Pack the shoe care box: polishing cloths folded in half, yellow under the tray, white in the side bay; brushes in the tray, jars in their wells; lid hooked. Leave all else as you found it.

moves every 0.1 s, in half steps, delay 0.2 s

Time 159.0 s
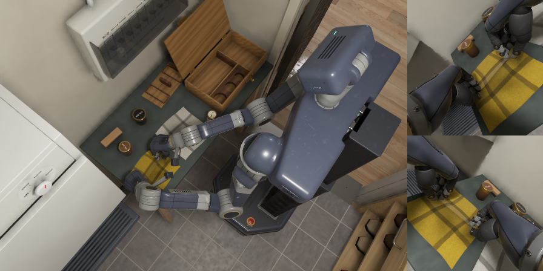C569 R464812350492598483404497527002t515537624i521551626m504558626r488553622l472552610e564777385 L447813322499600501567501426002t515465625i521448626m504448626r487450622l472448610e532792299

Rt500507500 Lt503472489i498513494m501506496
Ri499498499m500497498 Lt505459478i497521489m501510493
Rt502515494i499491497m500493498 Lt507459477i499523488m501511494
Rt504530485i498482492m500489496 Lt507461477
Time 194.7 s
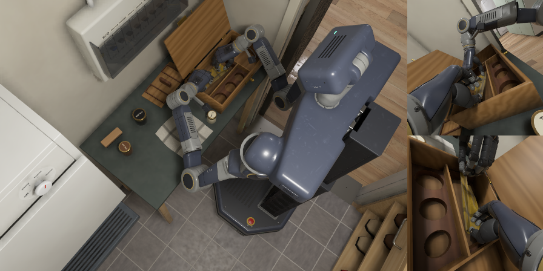C569 R531811458497600499402497482010t516537622i522564625m504561625r487562622l473564609e598795411 L513796427523591535450541424016t515469625i521438625m504438625r487437621l473435609e502782319

hold
hold
L495498495502500500500
L494494493505500497500t500509501
L494492493509500494500
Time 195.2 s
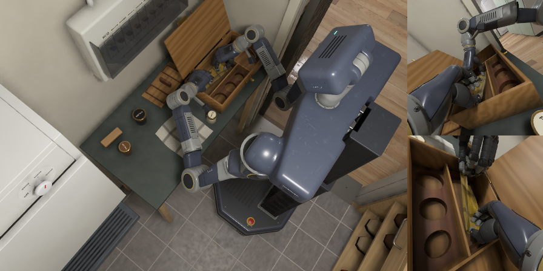C569 R531811457497600499402497483010t516537622i522563625m504561625r487562622l473564609e598795411 L513796427523591535450541424016t515469625i521438625m504438625r487437621l473435609e502782319

L494490493510500491500e509508487
L494488493513500493500e509508487
L494488493511498493500
R505518503 L494490493509498494500t500509501
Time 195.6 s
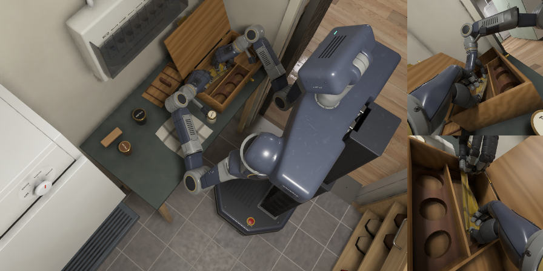C569 R531811457497600499402497482010t516537622i522563625m504561625r487562622l473564609e598795411 L512794426527587540452549427016t515469625i521438625m504438625r487437621l473435609e504783318

L495492495505500497500
hold
L495498495500500500500
L495498495t500508500
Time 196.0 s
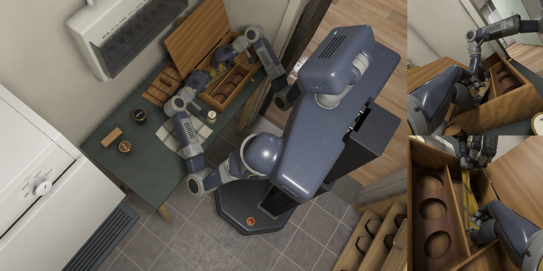C569 R531811457497600499402497482010t516537622i522564625m504561625r487562622l473564609e598795411 L512793426531583547455556430017t515470625i521438625m504438625r487437621l473435609e507785317

hold
hold
L492494494502498500500t500507501
L492492492504498499500
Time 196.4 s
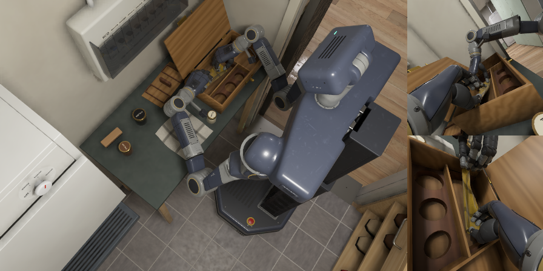C569 R531811457497600499402497482010t516537622i522564625m504561625r487562622l473564609e598795411 L512793426531583547455556431017t515470624i521438625m504438625r487437621l473435609e507785317

L492490492505500497500
Ri499498500 L489488490505500497500t499506501
Rt498494502 L489488488505500497500t499506502
L489488488505498497500
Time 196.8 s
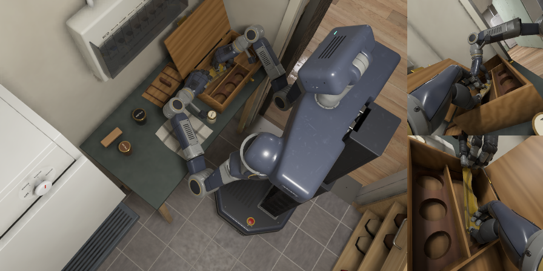C569 R531811457497600499402496482010t517537622i522564625m504561625r487562622l473564609e598795411 L512791426533580550456560433017t515470624i521438625m504438625r487437621l473435609e509786316

L491488490505498497500t500506501
L492490492503500497500t500506501
hold
L492494494
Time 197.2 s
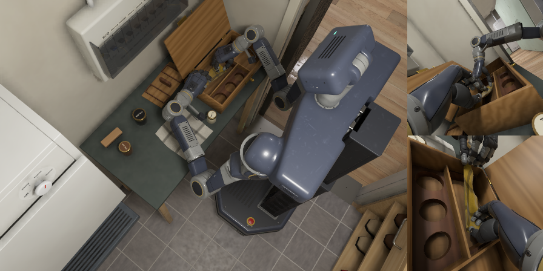C569 R531811457496600499402496482011t517537623i522566626m504562625r487563622l473564609e598795411 L511790425536576554458565436016t515469624i521438625m504438625r487437621l473435609e511787316

hold
Lt500505501
L494494493
hold
L492490492
L491488490502498500500
L489486488
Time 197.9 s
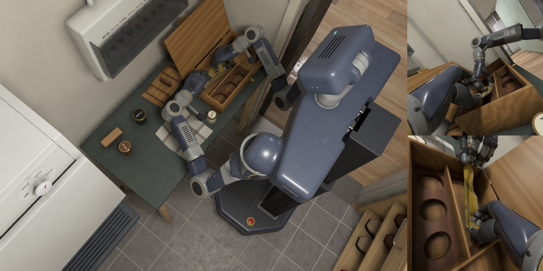C569 R531811457496600499402496482011t517537623i522566626m504562625r487563622l473564609e598795411 L511790425536576554458565436016t515469625i521438625m504438625r487437621l473435609e510787316

L489486488502500500500
L489486488502500500500t500505500
L489486490
L489488490500498500500
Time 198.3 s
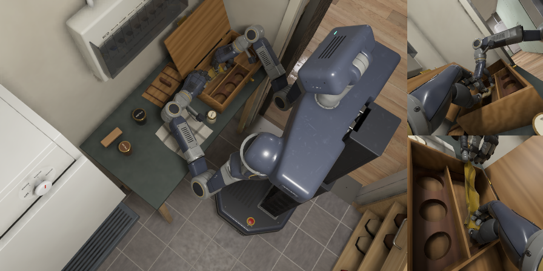C569 R531811457496600499402496482019t515532624i523570626m504563625r487563622l473564609e598795411 L511788424537575555459566438016t515469625i521438625m504438625r487437621l473435609e511787315

L492490492
Lt501503500
Rt499499501
Rt499498501
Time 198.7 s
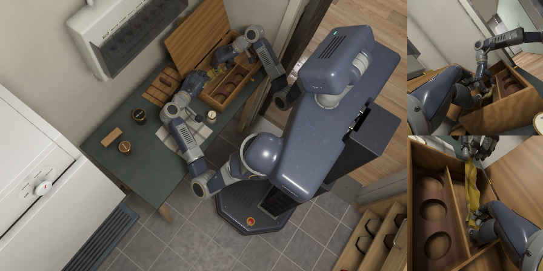C569 R531811457496600499402496482020t515532624i523571627m504563625r487563622l473565609e598795411 L510787423537574556460567438018t515470624i521438625m504438625r487437621l473435609e511788315

Lt501502500
Rt498496501 Lt501502501
Lt501502501
Rt497495501 Lt501502501
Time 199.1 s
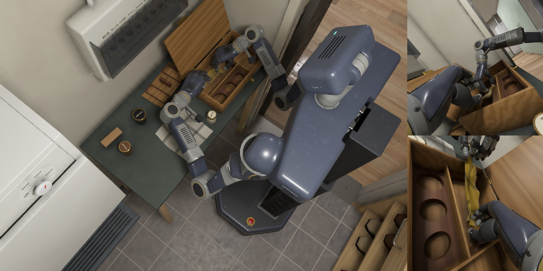C569 R531811457496600499402496482019t516532625i522571627m504563625r487563622l473565609e598795411 L510787423537574556460567438017t515470624i521438625m504438625r487437621l473435609e511788315

Rt497494500
Rt496493500 Lt500502500
hold
Lt500502500
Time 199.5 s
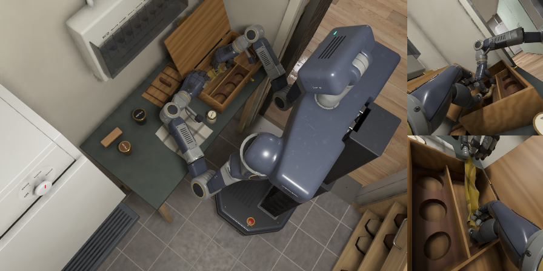C569 R531811457496600499402496482020t515531624i522570627m504563625r487563622l473565609e598795411 L510787423537574556460567438017t515469625i521438625m504438625r487437621l473435609e511788315

Rt498498501 L498498499495500503500t500502500
Rt498500501 L501502504489500507500
Rt499502501 L506508509484500512500
Rt499504500 L510514514477498516500
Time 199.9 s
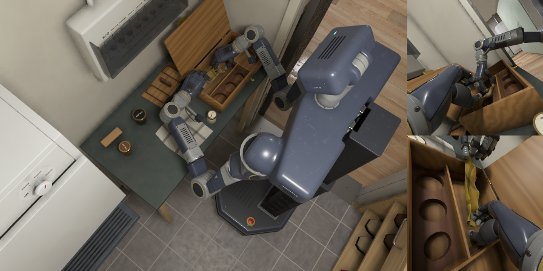C569 R531811457496600499402496482022t514529624i522570627m504562625r487563622l473565609e598795411 L510787423536576554459565437016t515469624i521438625m504438625r487437621l473435609e510787315

Rt499504500 L512518516473498517500e458472512
Rt499503499 L511518518473500517500
L510522516475500516500
Rt498500498 L512526516477500516500
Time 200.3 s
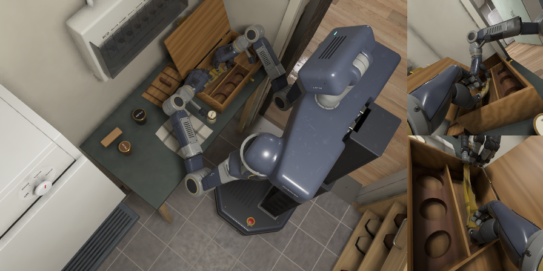C569 R531811457497600499402497483016t514533625i521566626m504563625r487563622l473565609e598795411 L512790426528586543453552428016t515469624i521438625m504438625r487437621l473435609e504783317

Rt498499499 L512526514477500516500t500501501
Rt498498499 L512528514477500514500
Rt500498500m500501501 L510528514479500513500t500499500
Rt500498501 L509530512479500515500t500498499
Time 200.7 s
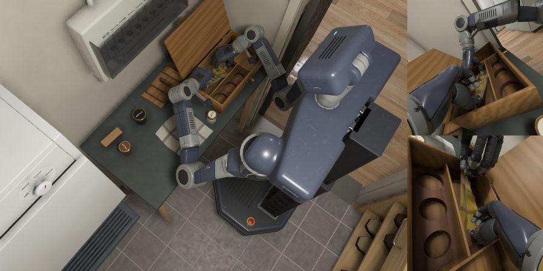C569 R531811457497600500402497483014t513533623i521563625m504561624r487563622l473565609e598795411 L513795428518595527448532421018t515470625i521438625m504438625r487437621l473435609e497778323

Rt501498502 L506530509481500515500
Rt501498503 L506530509482500512500
Rt502497503 L504530507484500510500
Rt501495503 L503528503487500507500
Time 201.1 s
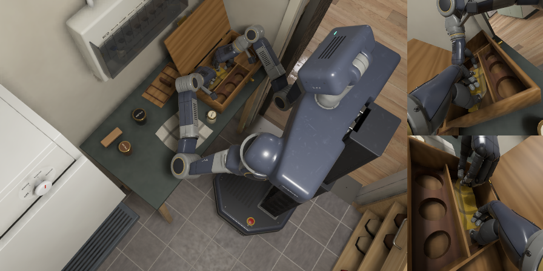C569 R531811458497600500402497483014t513532624i521563625m504561624r487563622l473565609e598795411 L515802430507599512446514417016t515469624i521438625m504438625r487437621l473435609e493773330

Rt501492502 L502522501491500506500e495490512
Rt500489501 L502518501495500505500e494492510
Rt500486499 L500512502497500503500
Rt500487498
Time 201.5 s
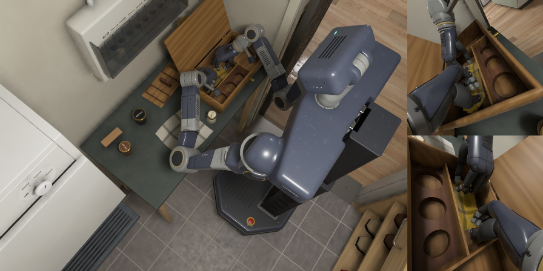C569 R531810458498600500402498483012t515535626i521562625m504562625r487563622l473565609e597795411 L515807430501600502445502416016t515468624i521438625m504438625r487437621l473435609e492770334

Rt500485498
R506518499500500498500
Rt501498501
hold
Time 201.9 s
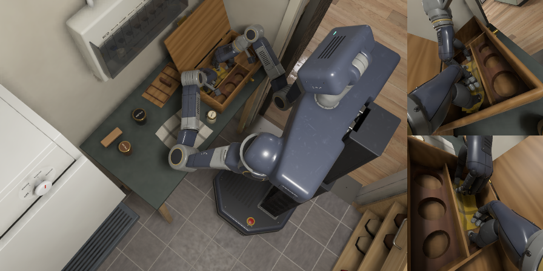C569 R531811458497600500402497483024t515521623i521561625m504560624r487563622l473565609e597795411 L515808431500600500445500416016t515468624i521438625m504438625r487437621l473435609e491770335

R506506499
R506492499
R506468499500504500500
R504444499499508504500
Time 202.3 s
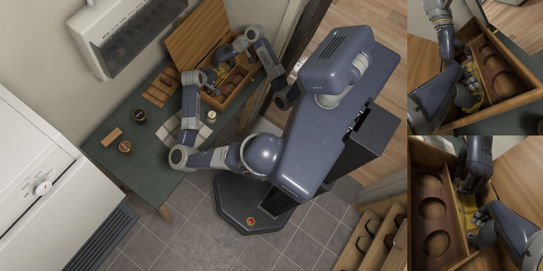C569 R531811458498600500402498483025t515521624i521562625m504561625r487563622l473565609e597795412 L515808431500600500445500416016t515468624i521438625m504438625r487437621l473435609e491770335

R507432502499512506500e478492509
R512434507499514506500
R517438510500516508500
R521444511499520513500
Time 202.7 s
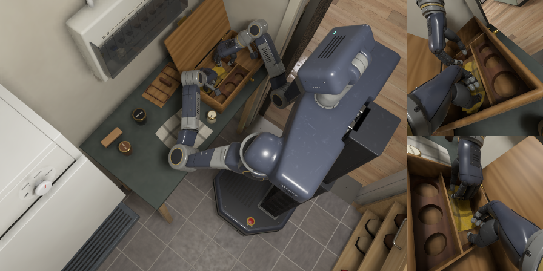C569 R532800458496600500401496488025t516522624i521562625m504562625r487563622l473565609e594794413 L515808431500600500445500416016t515468624i521438625m504438625r487437621l473435609e491770335

R530452513499522515500
R542458513502524516500
R548466513502524516500
R551474515501524514500
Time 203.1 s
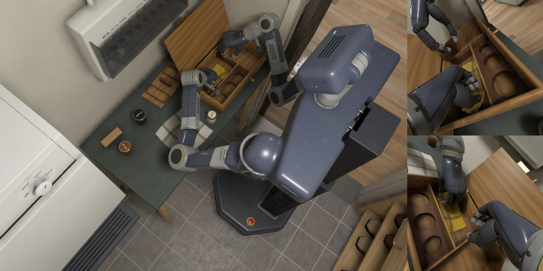C569 R536788461487599501401487503025t516522624i521562625m504562625r487563622l473565609e593793415 L515808431500600500445500416016t515468624i521438625m504438625r487437621l473435609e491770335

R544482512501518512500
R535490508500512508500
R521496503501506504500
hold
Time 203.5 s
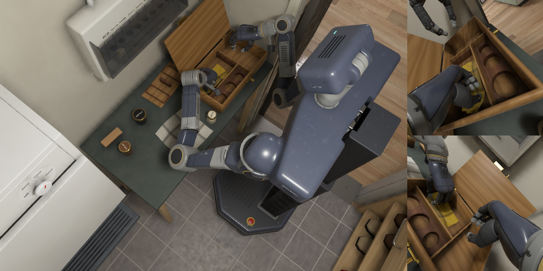C569 R546781464476597505405476519025t516522624i521562625m504562625r487563622l473565609e597795412 L515808431500600500445500416016t515468624i521438625m504438625r487437621l473435609e491770335

hold
R501502498500500500500 L511502510t500503500i500497500m500497500r500498500l500498500
L518502522t500511500i500489500m500489500r500489500l500489500
L522500530t500519500i500481500m500481500r501485500l500485500
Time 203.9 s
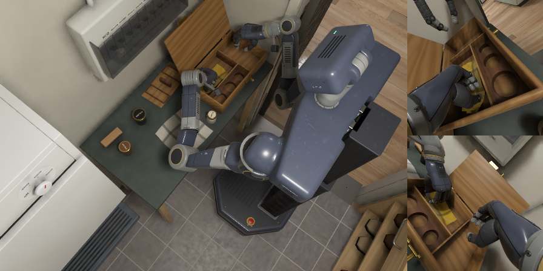C569 R549780465475597506406474521025t516522624i521562625m504562625r487563622l473565609e599795411 L515808431500600500445500416016t515469624i521438625m504438625r487437621l473435609e491769336

L522500530t500524500i500476500m500482500r501480501l499477499
L521502528t500526500i500476500m500479500r500477500l499477496
L518502524t500523500i500476499m500474500r500477500l500478493
L512500516t500517499r500483499
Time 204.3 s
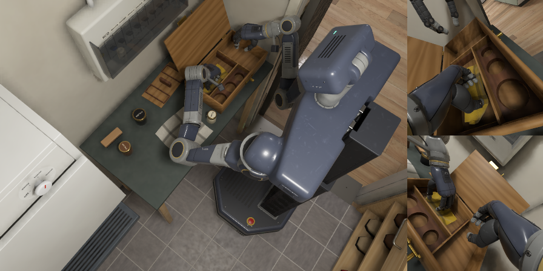C569 R549780465475597506406474522025t516522624i521562625m504562625r487563622l473565609e599795411 L519808437500600500445500416053t515487624i521418625m504420625r488421622l472417609e492768341

Lr500490499l500494497
Lr500494500
Lr500497500
hold
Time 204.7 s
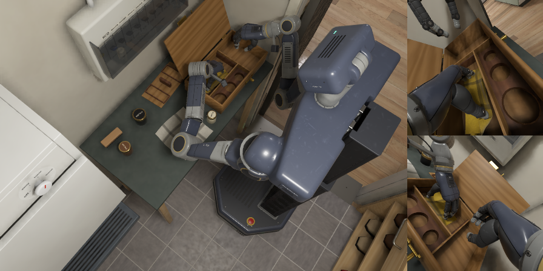C569 R549780465475597506406474522025t516522624i521562625m504562625r487563622l473565609e599795411 L522808440500600500445500416096t515511623i521395624m504395626r488396622l472396602e493767345

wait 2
L501494498
L501486498
L502480500
L502480500
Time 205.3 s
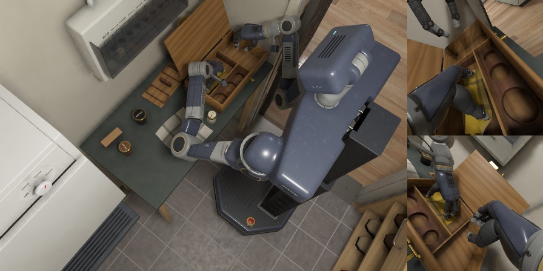C569 R549780465475597506406474522025t516522624i521562625m504562625r487563622l473565609e599795411 L521808440500600500445500416096t515512623i521395624m504394625r488393622l472396602e493767345

L502480500
L502482500
hold
L503498497
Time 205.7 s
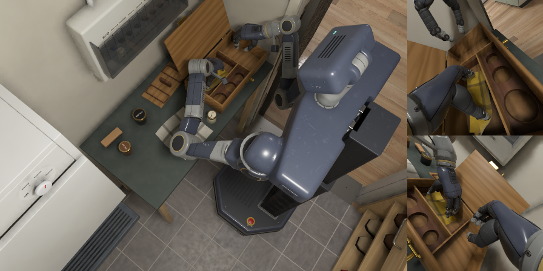C569 R549780465475597506406474522025t516522624i521562625m504562625r487563622l473565609e599795411 L521803440500600500445500416096t515512623i521395624m504394625r488393622l472396602e492766345

hold
L501502498
hold
hold
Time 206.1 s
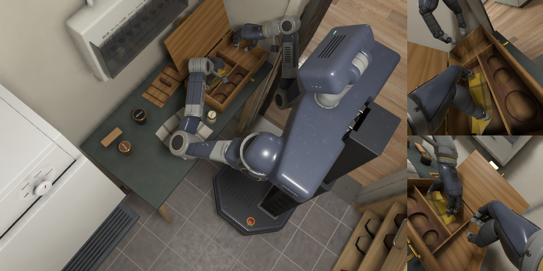C569 R549780465475597506406474522025t516522624i521562625m504562625r487563622l473565609e599795411 L522802440500600500445500416096t515512623i521395624m504394625r488393622l472396602e492765346

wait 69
L495500489507500494500t500486502i500508501m500508500r500508500l500506503
L487502479514500490500t500482502i500512501m500512500r500512500l500509505e501524452
L483502471518498489500t500485501i500510500m500512500r500511500e503530444
L485500473518500489500t500489500i500506499m500512500r500511500l501506503
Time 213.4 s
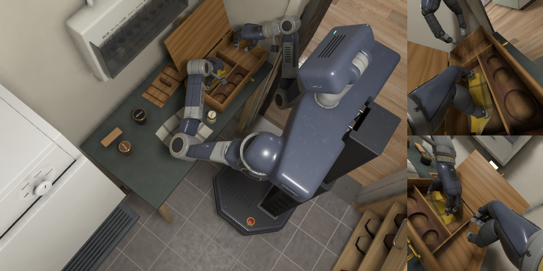C569 R549780465475597506406474522025t516522624i521562625m504562625r487563622l473565609e599795411 L521802439503600503445504416089t515504624i521401626m504399625r488399622l472399604e492766344

L486500475518500489500t500489500i500508499m500512500r500512500l501509503
L486502475518500488500t500487500i500510500m500512500r500512500l501511502
L485504473518500488500t500489500i500510500m500512500r500512500l500512501
L486502477516500490500t500491500i500511500m500512500r500512500l499508499
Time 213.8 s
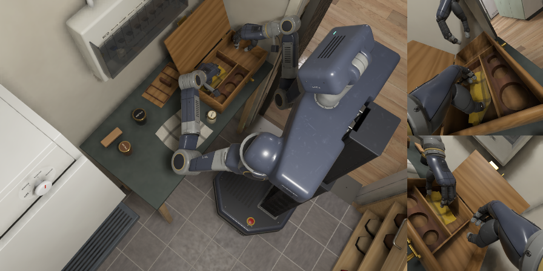C569 R549780465475597506406474522025t516522624i521562625m504562625r487563622l473565609e598795411 L518802434511598517447520418059t515488625i521413626m504415626r488414622l473412609e494773332

L492500485509500494500t500491500i500512500m500512500r500512500l499509499
Lt500491500i500513500m500513500r500512500l500511500
L500502498500500500500t500496500i500512500m500506500r500505500l500512500
Lt500495500i500507500m500505500r500505500l500505500
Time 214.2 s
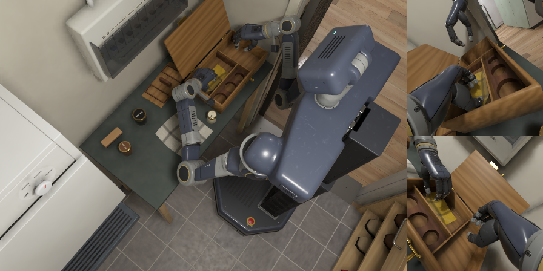C569 R549780465475597506406474521025t516522624i521562625m504562625r487563622l473565609e598795411 L515802431517595526448531420031t515475625i521428626m504431626r488430622l472425609e499779324

Lt500496499i500503499m500502499r500507500l500508500
Lt500492500i500491500m500491500r500493500l500492500
Lt504472492i500490500m500490500r500489500l501485500
Lt507464483i500489500m500489500l501484500
